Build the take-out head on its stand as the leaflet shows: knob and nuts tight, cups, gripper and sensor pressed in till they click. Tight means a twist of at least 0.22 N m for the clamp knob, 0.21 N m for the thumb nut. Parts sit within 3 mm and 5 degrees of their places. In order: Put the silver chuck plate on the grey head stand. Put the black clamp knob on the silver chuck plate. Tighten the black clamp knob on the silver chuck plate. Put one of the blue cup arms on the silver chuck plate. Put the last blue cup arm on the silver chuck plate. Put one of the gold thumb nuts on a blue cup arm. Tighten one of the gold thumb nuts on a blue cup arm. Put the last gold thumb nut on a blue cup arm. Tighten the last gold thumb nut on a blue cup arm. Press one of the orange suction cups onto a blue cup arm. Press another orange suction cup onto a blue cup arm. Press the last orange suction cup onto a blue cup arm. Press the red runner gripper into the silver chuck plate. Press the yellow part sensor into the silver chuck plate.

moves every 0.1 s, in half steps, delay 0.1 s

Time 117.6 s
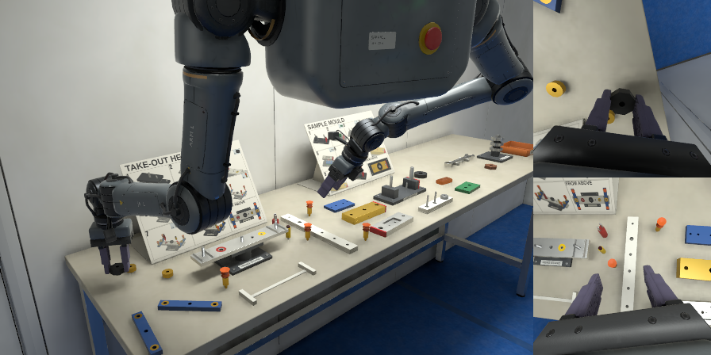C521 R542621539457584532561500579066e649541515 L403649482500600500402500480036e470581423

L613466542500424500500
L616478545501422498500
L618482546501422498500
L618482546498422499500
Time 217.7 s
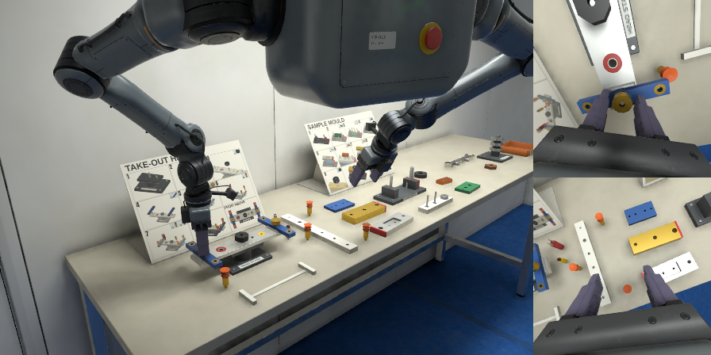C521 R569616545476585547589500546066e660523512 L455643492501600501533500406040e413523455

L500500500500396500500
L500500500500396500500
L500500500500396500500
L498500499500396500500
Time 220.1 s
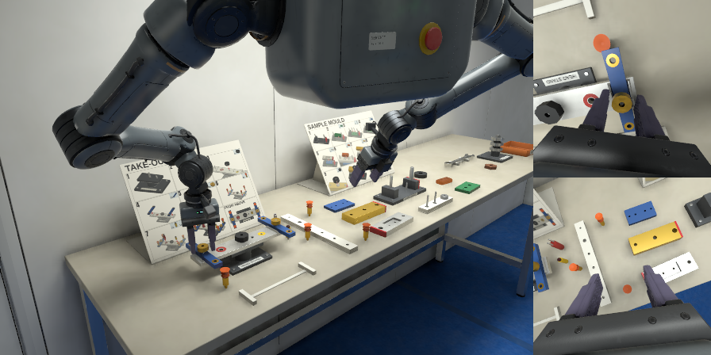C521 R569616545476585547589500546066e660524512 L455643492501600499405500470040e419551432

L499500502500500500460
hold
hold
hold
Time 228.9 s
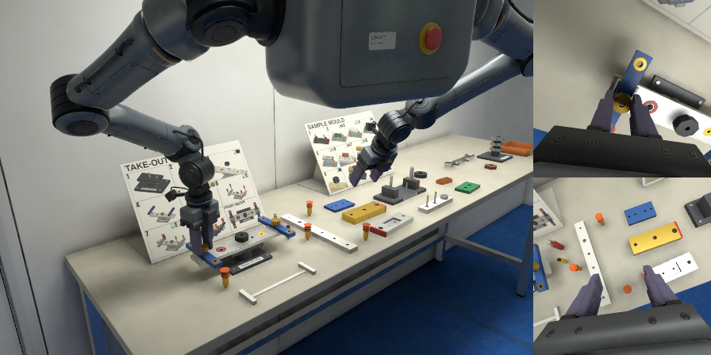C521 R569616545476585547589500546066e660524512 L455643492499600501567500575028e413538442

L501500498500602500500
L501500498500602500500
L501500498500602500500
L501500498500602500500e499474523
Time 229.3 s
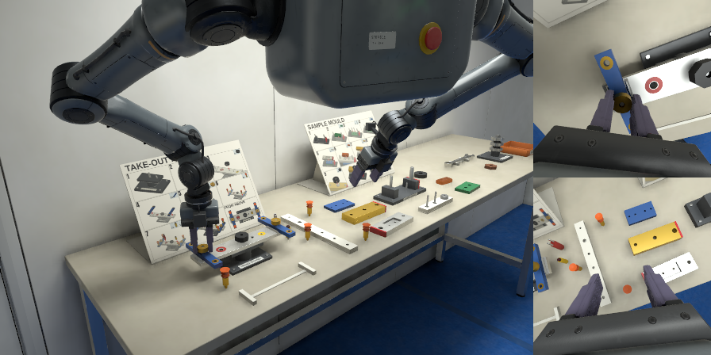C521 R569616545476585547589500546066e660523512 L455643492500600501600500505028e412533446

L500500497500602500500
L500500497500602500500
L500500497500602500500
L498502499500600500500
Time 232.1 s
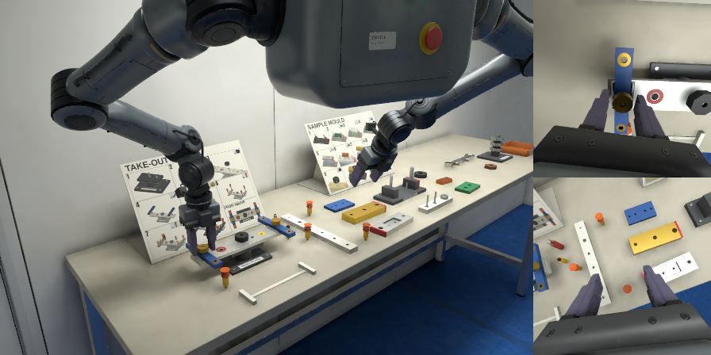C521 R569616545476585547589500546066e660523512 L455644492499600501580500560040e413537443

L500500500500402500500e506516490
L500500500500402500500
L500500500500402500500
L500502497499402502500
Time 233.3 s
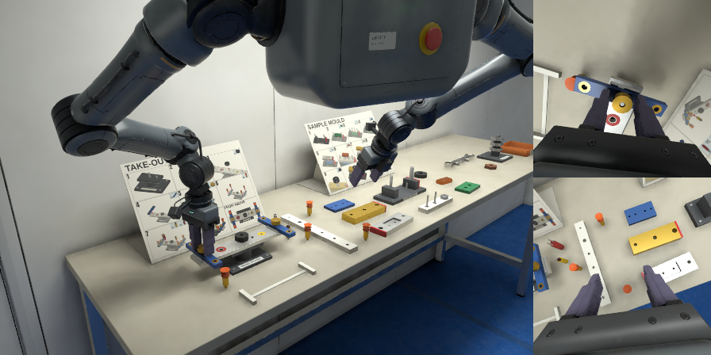C521 R569616545476585547589500546066e660524512 L455644492499600499425500567040e417546436

hold
hold
hold
hold
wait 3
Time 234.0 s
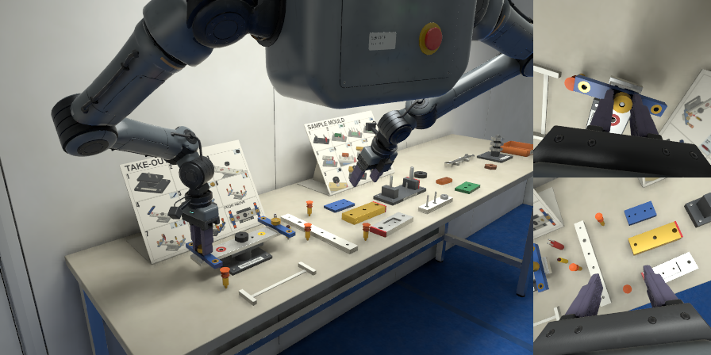C521 R569616545476585547589500546066e660524512 L455644492499600499425500567029e417546436

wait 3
L500500500500542500500
L500500500500584500500
L500500500500596500500
L500500500500594500500
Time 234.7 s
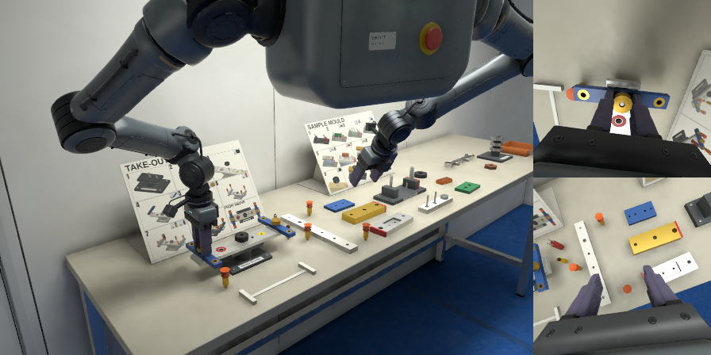C521 R569616545476585547589500546066e660523512 L455644492499600499450500587028e416545437

L500500500500570500500
L500500500500546500500
L500500500500536500500
L500500500500532500500
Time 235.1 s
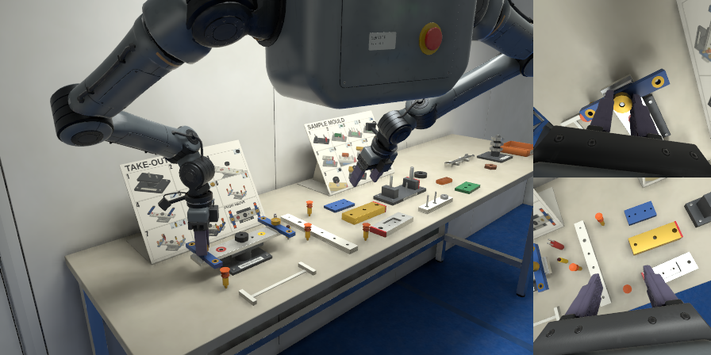C521 R569616545476585547589500546066e660524512 L455644492499600500503500600028e415542439

L500500500500532500500
L500500500500532500500e497488510
L500500500500532500500
L500500500500532500500
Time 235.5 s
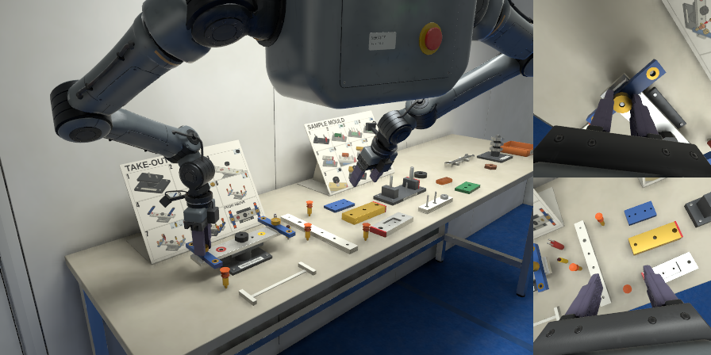C521 R569616545476585547589500546066e660523512 L455644492499600500528500596028e414540440

L500500500500532500500
L500500500500532500500
L500500500500532500500
L500500500500536500500
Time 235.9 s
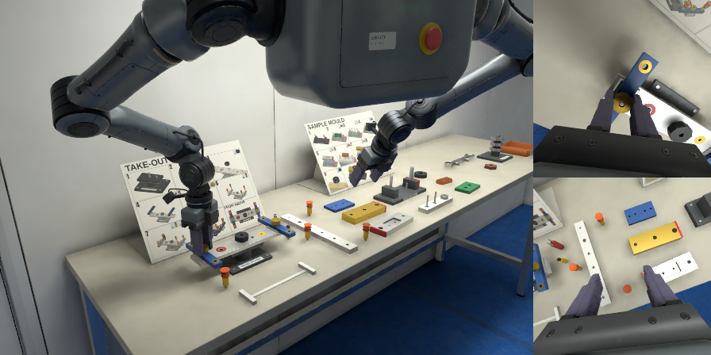C521 R569616545476585547589500546066e660524512 L455644492499600500551500586028e414539441

L500500500500560500500
L500500500500586500500
L500500500500596500500
L500500500500598500500e496476520
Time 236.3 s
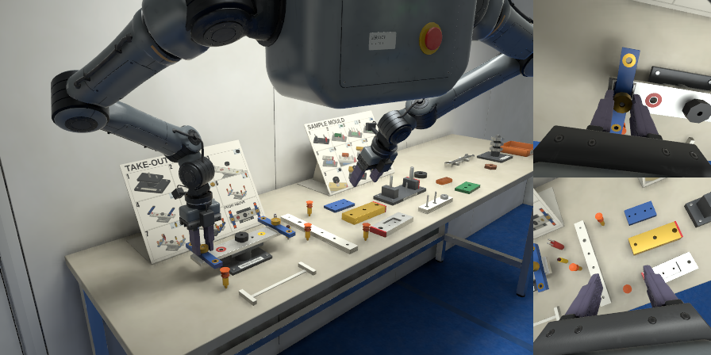C521 R569616545476585547589500546066e660523512 L455644492499600501584500554028e413536443

L500500500500598500500
L500500500500598500500
L500500500500598500500
L500500500500598500500
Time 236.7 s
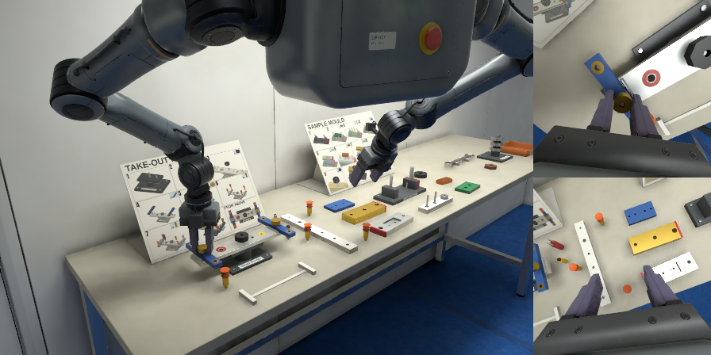C521 R569616545476585547589500546066e660524512 L455644492500600501598500482028e412531447

L500500500500598500500
L500500500500594500500e501472524
L500500500500572500500
L500500500500548500500
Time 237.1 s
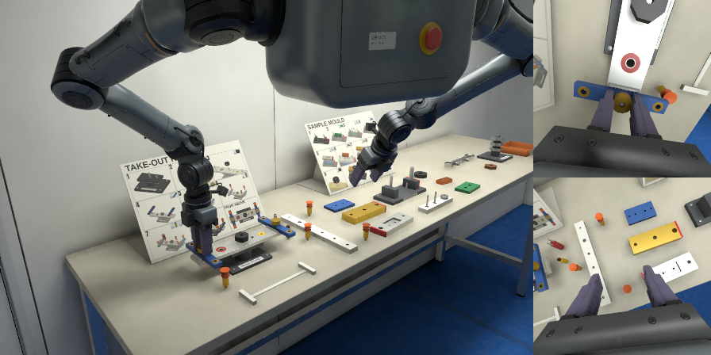C521 R569616545476585547589500546066e660523512 L455644492501600501560500420028e413526452

L500500500500538500500
L500500500500536500500
L500500500500536500500
L500500500500536500500
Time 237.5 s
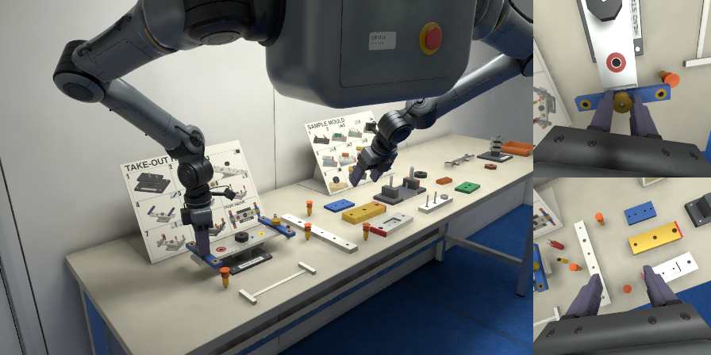C521 R569616545476585547589500546066e660523512 L455644492501600501531500405028e413524454

L500500500500536500500
L500500500500536500500
L500500500500528500500
L500500500500518500500
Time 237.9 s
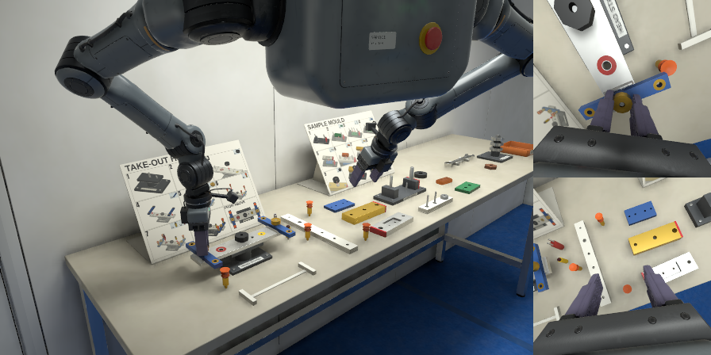C521 R569616545476585547589500546066e660523512 L455644492501600500504500400028e414522456

L500500500500514500500
L500500500500498500500
hold
hold
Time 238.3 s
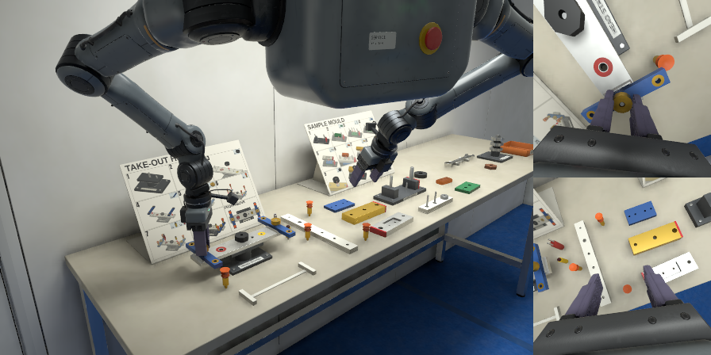C521 R569616545476585547589500546066e660523512 L455644492501600500498500400029e414522457

hold
hold
L500500500500510500500
L500500500500518500500
L500500500500514500500
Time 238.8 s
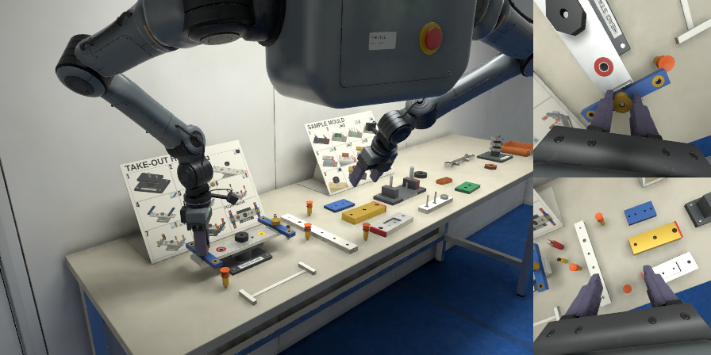C521 R569616545476585547589500546066e660523512 L455644492501600500497500400029e414521457

hold
hold
L500500500500504500511
hold
hold
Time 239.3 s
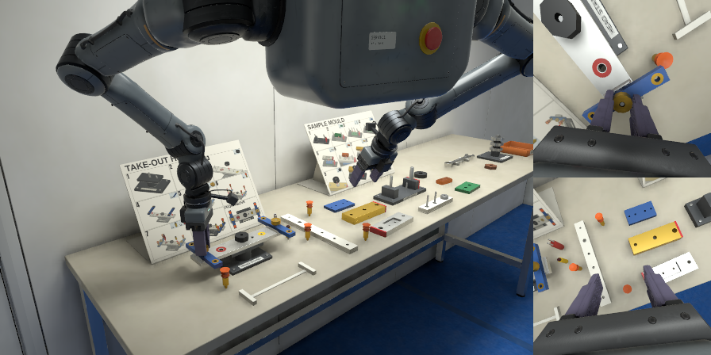C521 R569616545476585547589500546066e660523512 L455644492501600500492500400029e414521457

hold
hold
hold
hold
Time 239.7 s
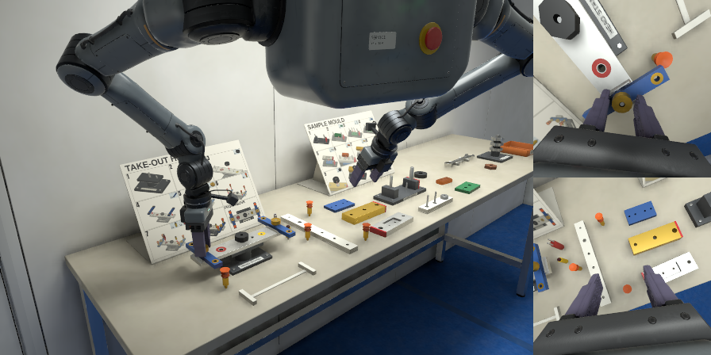C521 R569616545476585547589500546066e660523512 L455644492501600500490500400040e414521457

hold
L503480503
L510458506503494500500
L533450523508482496500
L562452538514468493500
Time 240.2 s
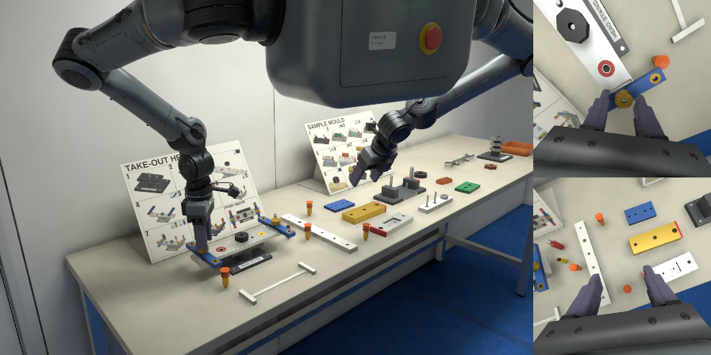C521 R569616545476585547589500546066e660523512 L457638493502600502494502400040e413519457

L587464555517456488500
L601480563520448485500
L608492567520444483500
L608496567519446480500
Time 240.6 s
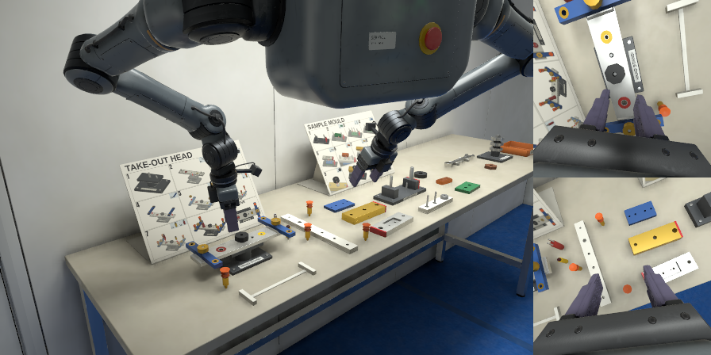C521 R569616545476585547589500546066e660524512 L477631506508598517530514406040e416521460

L608498567519446477500
L605498567520446475500
L605498567519448471500
L605502567518450469500
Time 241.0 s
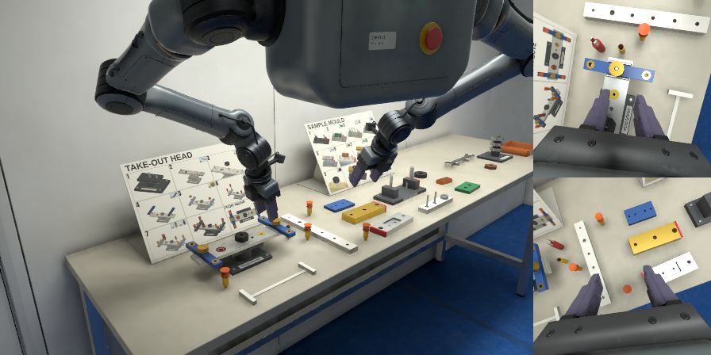C521 R569616545476585547589500546066e660524512 L501630520514592536568517429040e426533465

L603516567517452467500
L594530563514458470500
L573546550511470478500
L547556537508480484500
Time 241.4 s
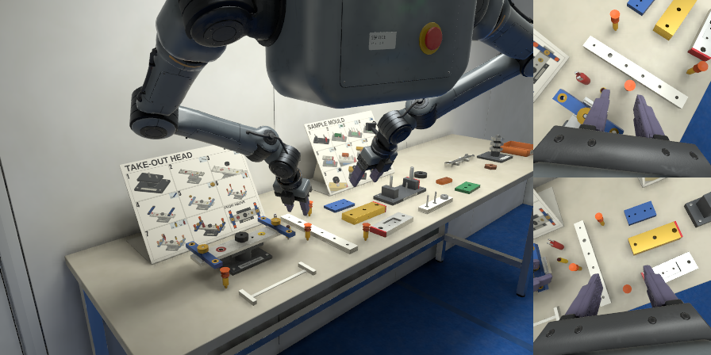C521 R569616545476585547589500546066e660524512 L523635535520584551590504458040e440547468

L523552522505490491500
L508538509503496497500
L500520503
L500506500
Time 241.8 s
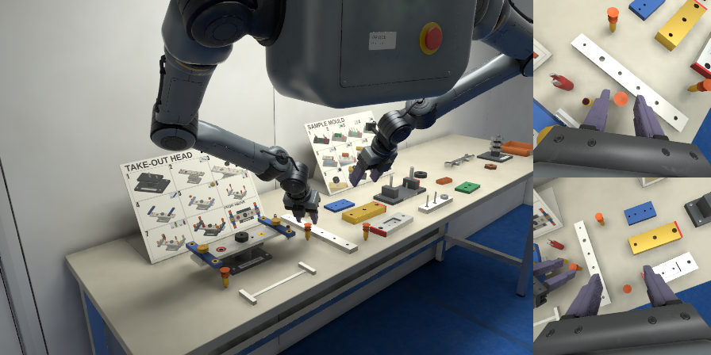C521 R569616545476585547589500546066e660524512 L528645539521581554594500465040e450553468

hold
hold
L497510503
L498520506
L502526507
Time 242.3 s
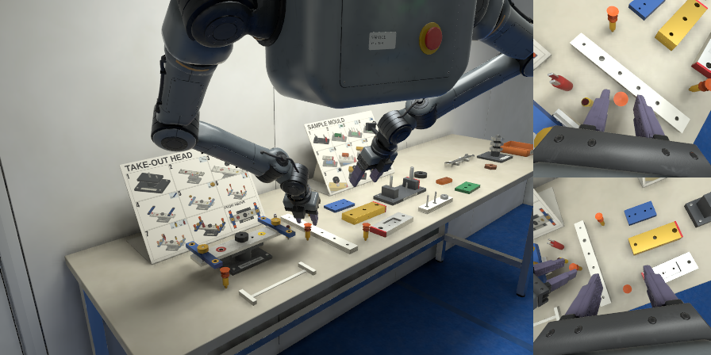C521 R569616545476585547589500546066e660523512 L527646539520581555594500465040e451554468

L504528508501500498500
L504526508
L501522506
L502514504
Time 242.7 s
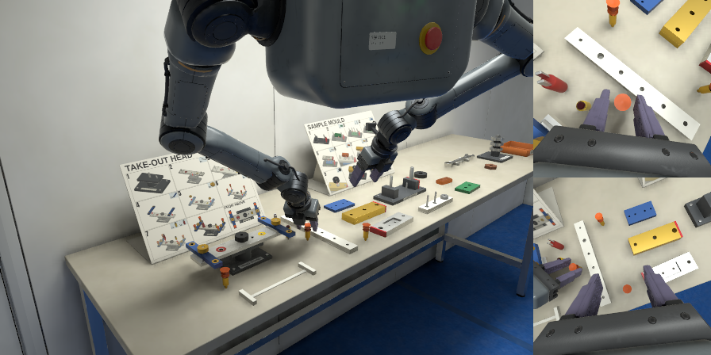C521 R569616545476585547589500546066e660523512 L528652541521581555593500464040e455556468

L503510503500500500461
hold
hold
hold
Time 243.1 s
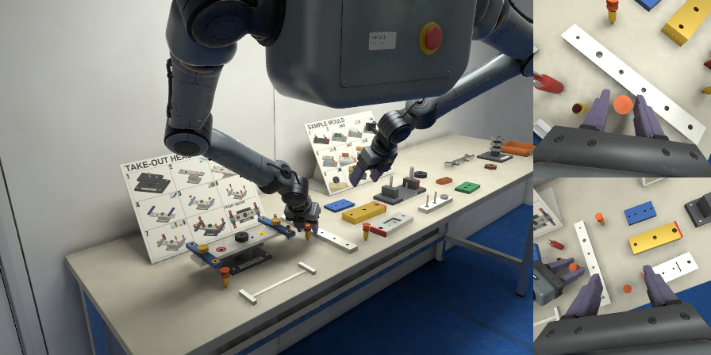C521 R569616545476585547589500546066e660523512 L528654542521581555593500464040e457557468

hold
hold
hold
hold
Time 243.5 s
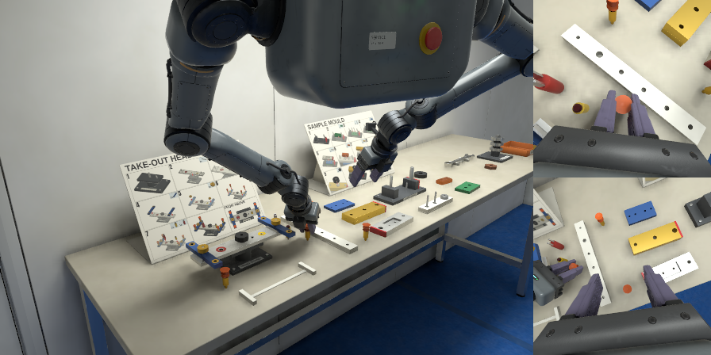C521 R569616545476585547589500546066e660523512 L528654542521581555593500464022e457557468

L500498500
L500486500
L497468500
L491442498
L481422492499496502500
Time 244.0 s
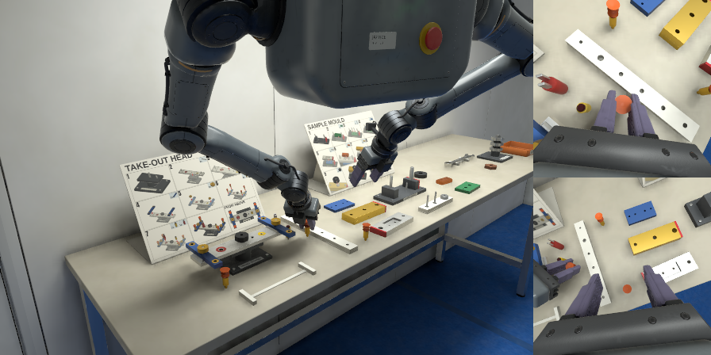C521 R569616545476585547589500546066e660523512 L528649541521581555594500465022e455556468

L456416481497488500500
L432422472496482499500
L407442462494476501500
L392462454496470502500
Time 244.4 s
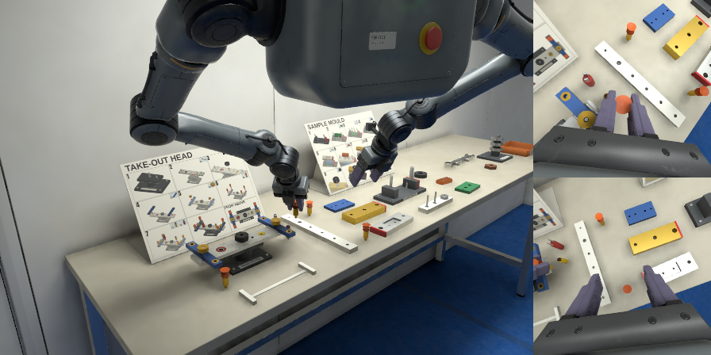C521 R569616545476585547589500546066e660523512 L516631536515582555597499474022e440550465

L386480449496468502500
L383490447497468500500
L382490448499468502500
L382490448499468502500
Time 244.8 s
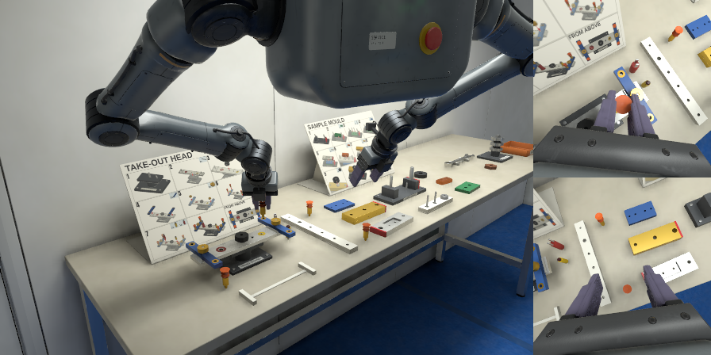C521 R569616545476585547589500546066e660523512 L491627525501583555600500498022e424546451

L383492450502468501500
L383492450502468501500e451464431
L385498448503468503500
L388504451504470501500
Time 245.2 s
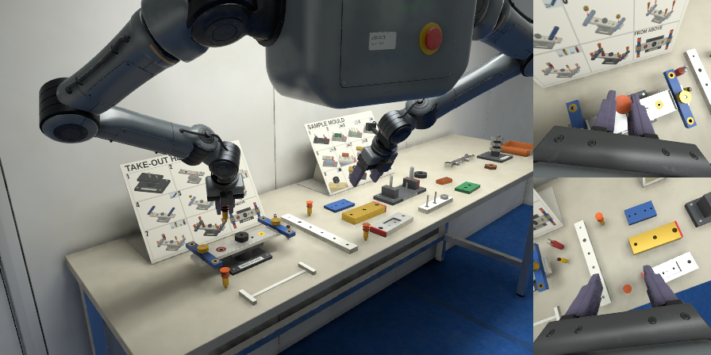C521 R569616544476585547589500546066e660523512 L464625514487583554597500523022e412539434

L405522457504474501500
L428536468504480501500
L459538484504490501500
L482532493502496501500
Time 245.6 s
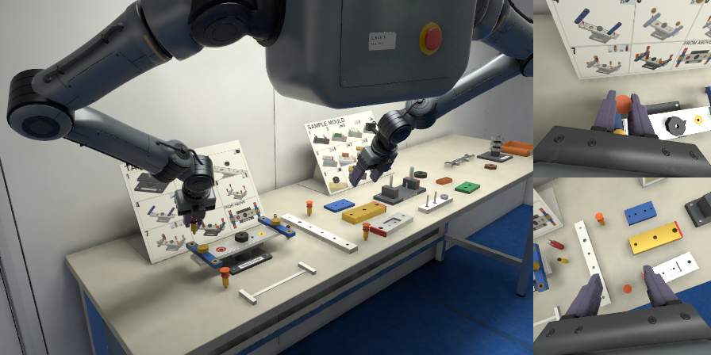C521 R569616545476585547589500546066e660523512 L445630506477581554592500540022e407535422

L496520499
L500506500
hold
hold
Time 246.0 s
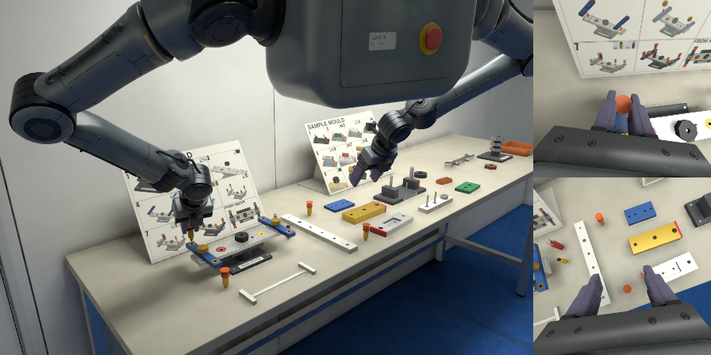C521 R569616545476585547589500546066e660524512 L444634505476581554591500541022e407536422

hold
L503504500
L504510498500498500500
L501512498
L500510500
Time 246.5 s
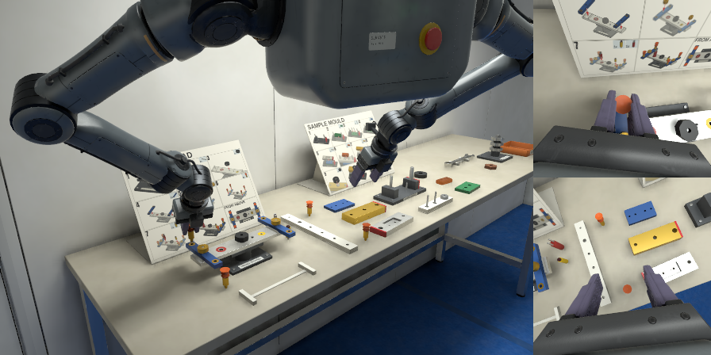C521 R569616545476585547589500546066e660524512 L444635505476581554591500541022e408537423

L500508500
L500506500
L500506500
L500508500
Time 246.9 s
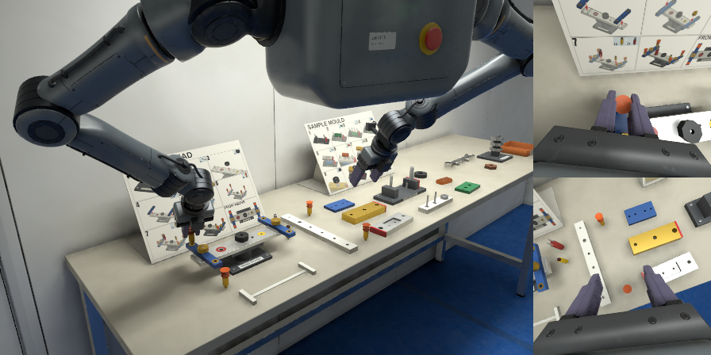C521 R569616545476585547589500546066e660524512 L444637505476581554591500541022e408538423

L500510500
L500508500
L500506500
L500506500
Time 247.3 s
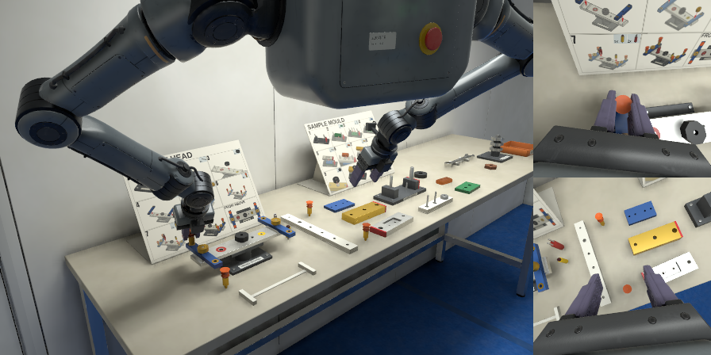C521 R569616545476585547589500546066e660524512 L444638505476581554591500541022e409538424

L501508498
L501510498
L501512498
L501516498
